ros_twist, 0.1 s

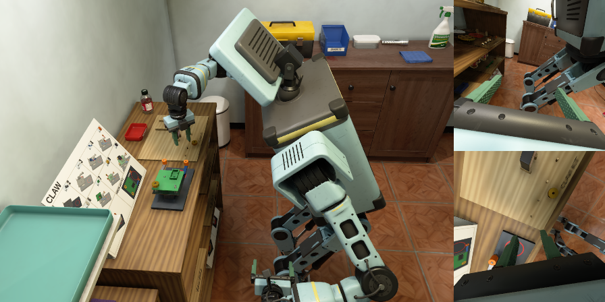R 506 -153 964, 0 -2 -100, -84 -54 1, 44. L 166 287 753, -8 -96 -27, -100 8 1, 110. Base. Camera 260 990 1839, 5 -77 -63, -100 -2 -4

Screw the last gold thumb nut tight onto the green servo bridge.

right_twist: {linear: {x: -0.035, y: -0.120, z: -0.006}, angular: {x: -0.06, y: 0.05, z: 1.62}}
right_gripper: {position: 0.049}
left_twist: {linear: {x: 0.000, y: 0.000, z: 0.000}, angular: {x: 0.00, y: 0.00, z: 0.00}}
left_gripper: {position: 0.110}
cmd_vel: {linear: {x: 0.000, y: 0.000}, angular: {z: 0.00}}
